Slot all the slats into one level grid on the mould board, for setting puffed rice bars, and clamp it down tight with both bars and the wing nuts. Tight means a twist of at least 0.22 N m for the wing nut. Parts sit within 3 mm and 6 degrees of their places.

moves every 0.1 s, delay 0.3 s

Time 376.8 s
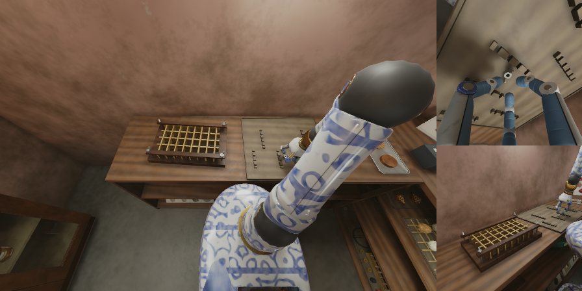C558 R590671341501597526481475595028t500478646i519511647m481511647e562542292 E500557

R500515500
R501511500
R500505500
hold
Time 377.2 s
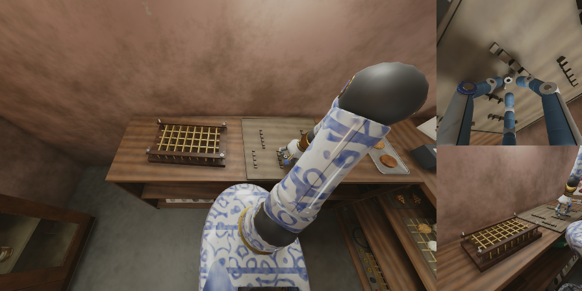C558 R590677342500597526477475594028t500478646i519511647m481511647e566545295 E500557

hold
hold
Rt500504500i496497500m504497500
hold
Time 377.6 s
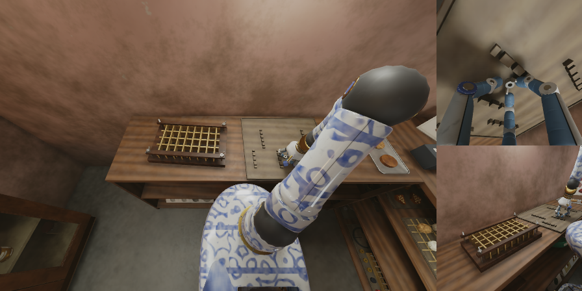C558 R590679342500597526477475594027t500478646i518511646m481511647e567546296 E500557

Rt500504500m504497500
Rt500504500i496497500m504497500
Rt500504500i496498500m504498500
R500500500t500499500i496498500m505497500
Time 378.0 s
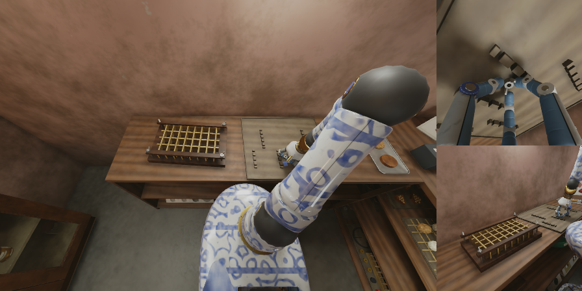C558 R590679342500597526477475594019t500482646i515508646m484509647e567546296 E500557

R500499500t500499500i495497500m505497500
R500498500i495496500m500500499
R500494500t500503499i497497498m503498498
R500487500t500509496i492495494m509495494
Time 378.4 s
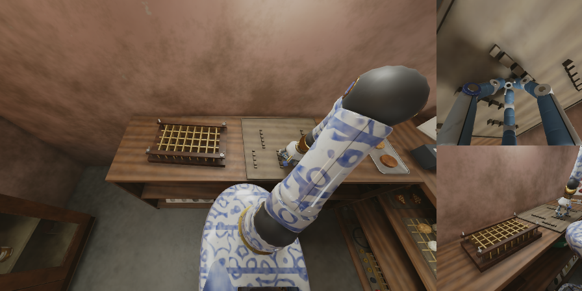C558 R590679342500597526477475594014t500482647i512508647m489507647e567546296 E500557

R500477501t500513494i487492490m515491491
R498467501i488493492
R491460504499497499500t500507497i488494493m512494493
R501510500500500500500t500498503i500502503m499502503
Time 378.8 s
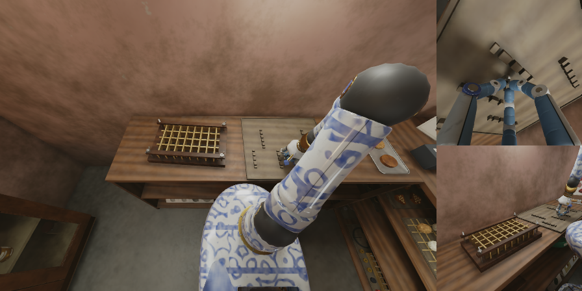C558 R590673342500597526477475594000t500489644i506502644m494503643e563543294 E500557

R506528498
Rt500500502i499501502m501501502
Rt500503501i496499501m503499501
Rt500504501m504498500
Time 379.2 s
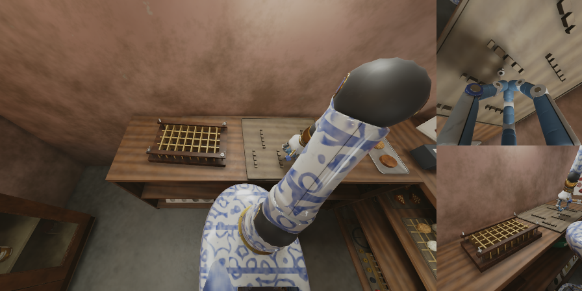C558 R590672342499597526477475594002t500489646i507503646m493503646e561543293 E500557

R501501501500499500500t500497500i505504499m495504499
R500500500499494498500t500490500i510507499m490506499
R500500500498488497500t500486499i514509498m486508499
R500500501496482495500t500489500i512507500
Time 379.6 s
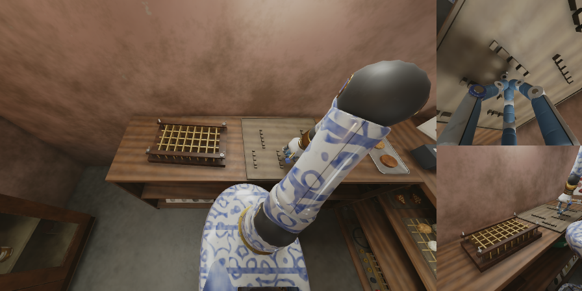C558 R590672342500597526477475594001t500490647i507503648m493504647e561543293 E500557

R500500500495476494500i507504500
R499500500494470493500m497502500
R500500501493465493500
R500500501492462494500
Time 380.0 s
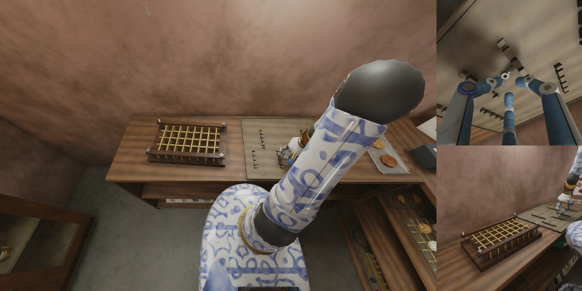C558 R590672342500598521452481586031t500476647i520512646m480511646e560543294 E500557

R500500501493461495500
R500500500493462495500
R500500500493465496500
R499500501494469498500
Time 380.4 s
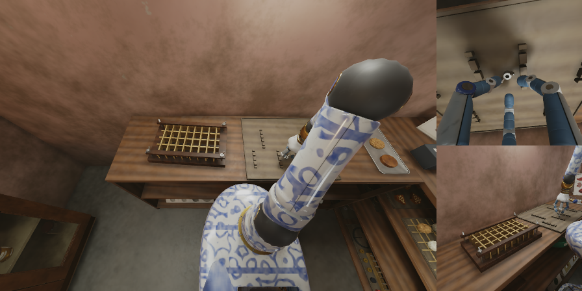C558 R590672342500599511413494550033t500476647i521512647m479512646e560544297 E500557

R500500501495476499500
R500500501497484499500
R499501501498490500500
R500502500
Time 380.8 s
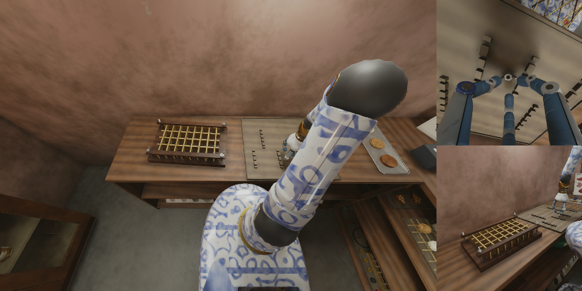C558 R590672342501600503400500508033t500476647i521512647m479512646e561545299 E500557

hold
R500501500
hold
hold
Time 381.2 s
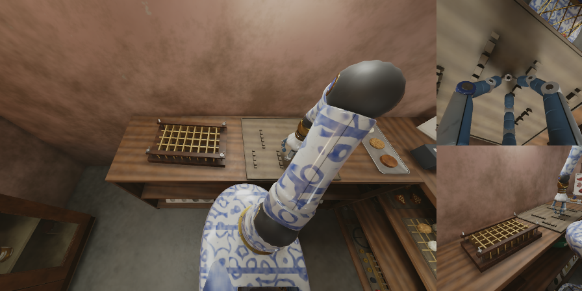C558 R590673342500600501400500499033t500476647i521512647m479512646e562546300 E500557

R502502498500502500500
R503506496500504500500
R503511497500504500500
R502515498
R501514499
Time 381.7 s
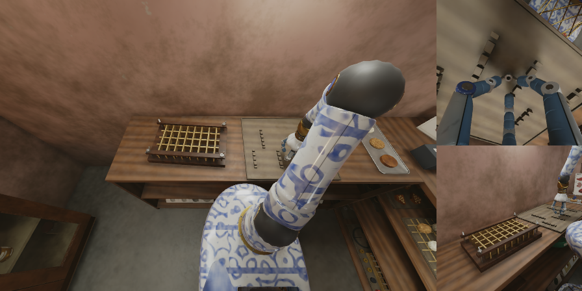C558 R590673341500600501400500501033t500476647i521512647m479512646e562547300 E500557

R500510500
R500505500
R500502500
hold
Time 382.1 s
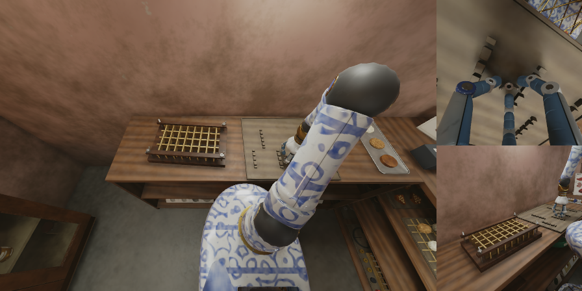C558 R591679340500600501400500503033t500476647i521512647m479512646e564549303 E500557

hold
Rt500505500i496497500m504498500
hold
Rt500505500i496497500
Rt500505500i496498500m504498500
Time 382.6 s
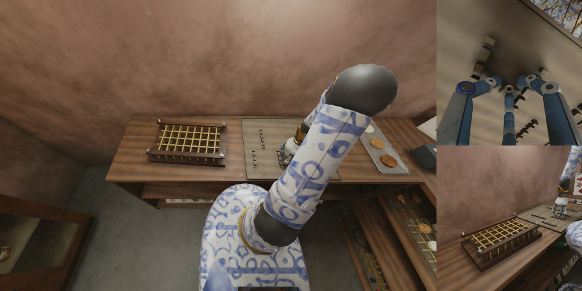C558 R591680340500600501400500503032t500476647i521512647m479512646e565550303 E500557

Rt500505500i496498500m504498500
Rt500505500i496498500m504498500
Rt500505500i495497500m504498500
R500498500t500503500i495497500m502499500
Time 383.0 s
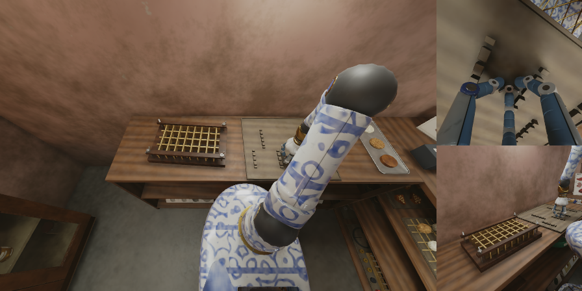C558 R591680340500600501400500503021t500483647i516509647m483510646e565550303 E500557

R499494500t500500499i495497500m500500499
R500488500t500504498i496498498m505497498
R499479499t500509496i490495494m511493494e488490490
R498469500t500511495i489494492m514492493e484485484
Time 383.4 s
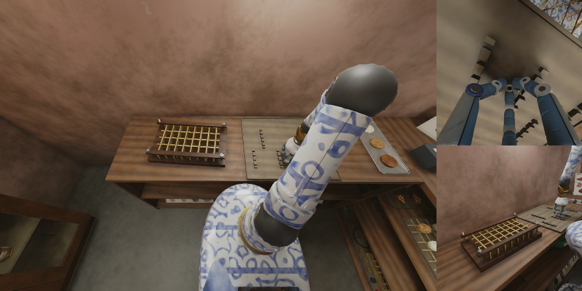C558 R591679341500600501400500503014t500486647i512507648m485509647e564549303 E500557

R490460503500499500500t500511495i488493492
R481455507499496500500t500511495i487492492m515491492
R466460512499489500500t500512494i485491491m516490491
R451473518500480500500t500513493m517490490
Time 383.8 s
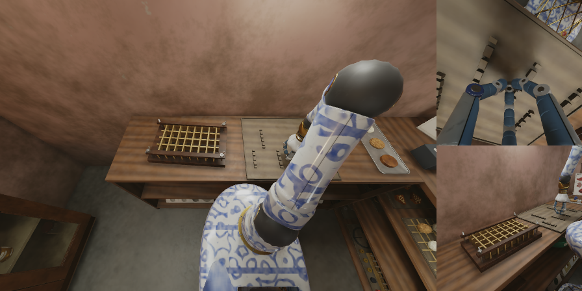C558 R590669341501600501400501503012t500487646i511507646m486508646e558543296 E500557

R442486522500475500500
R440495522499476500500
R439499522499477501500
R438500522500477501500
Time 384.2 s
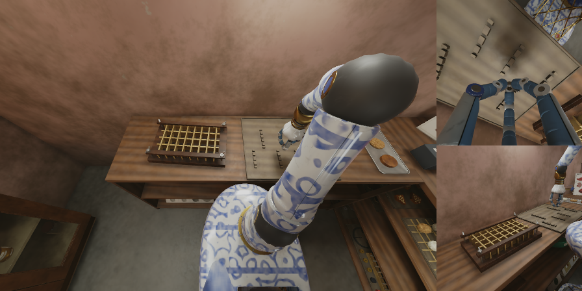C558 R574655347501600501401501483011t500488646i511506646m487508646e549538290 E500557

R438501522500477501500
R437501523500477501500
R437501522500477501500
R438500522501477501500
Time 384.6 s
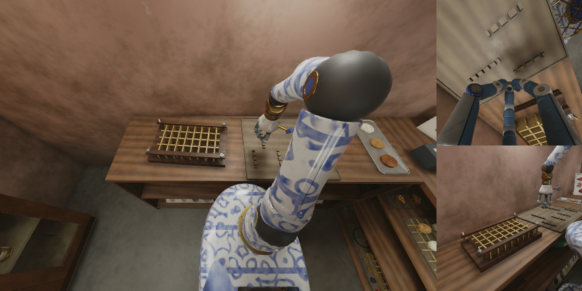C558 R549654356501600501413501451011t500488646i511506646m487508646e543540295 E500557

R439500522501477501500
R438500523501477501500
R438500523500478501500
R439500524500478501500e475521524
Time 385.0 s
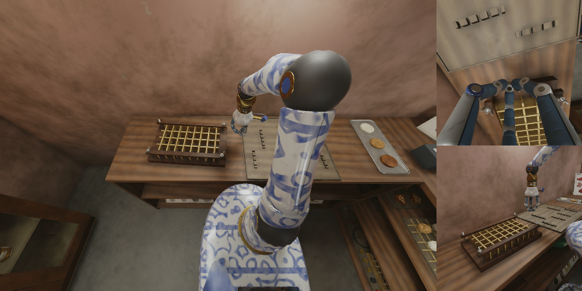C558 R523654365501600501434501425011t500488646i511506646m487508646e536544303 E500557

R439500524501477501500
R439501522501477501500
R441500522501478501500
R442500522501478501500
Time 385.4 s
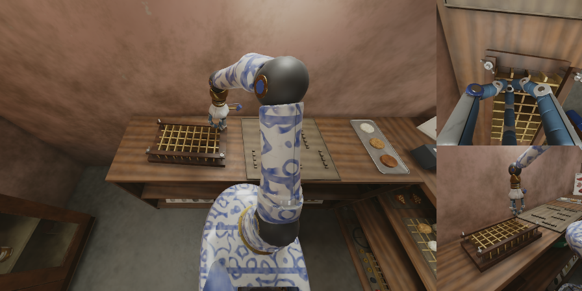C558 R497654376500600500462500407011t500488646i511506646m487508646e526553314 E500557

R446499520501480500500
R453500517501483500500
R465500513501487501500
R475500509501490501500
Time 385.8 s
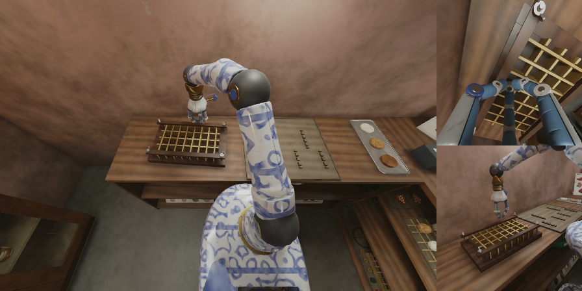C558 R472654385500600500494500400011t500488646i511506646m487508646e514568323 E500557

R484500506501494501500
hold
hold
R501499500
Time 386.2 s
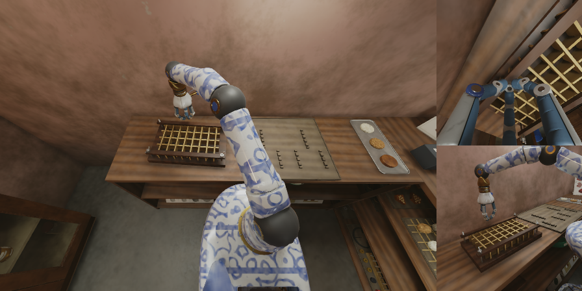C558 R458654390500600500512500401011t500488646i511506646m487508646e506578327 E500557

hold
B500502500
B500510500
B500520500
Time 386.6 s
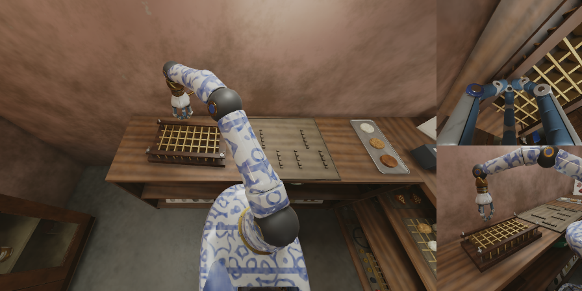C558 R457654390499600501513501401011t500488646i511506646m487508646e506579327 E500557

B500530500
B500537500
B500543500
B500545500
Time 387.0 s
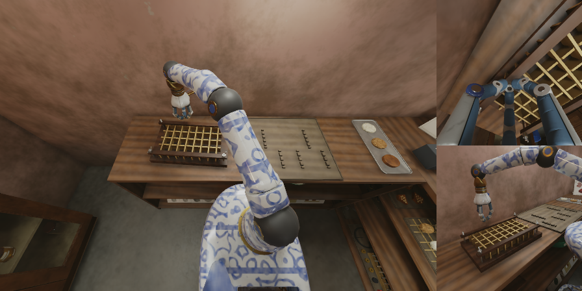C558 R457654390499600501513501401011t500488646i511506646m487508646e504578327 E500557

B500545500
B500540500
B500535499
B500526500
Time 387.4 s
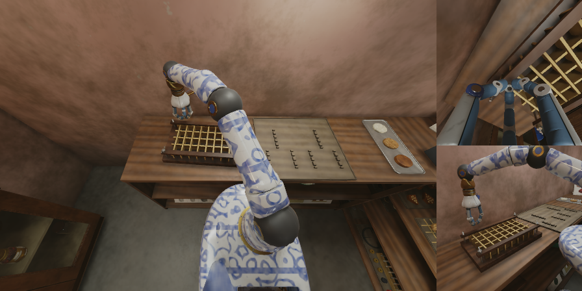C558 R457654390499600501513501401011t500488646i511506646m487508646e504578327 E500557

B500516500
hold
hold
hold
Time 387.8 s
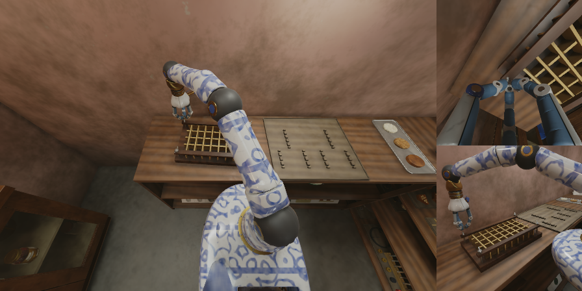C558 R457654390499600501513501401011t500488646i511506646m487508646e506578327 E500557

hold
R501500500
R502502501
R502504502499500500500
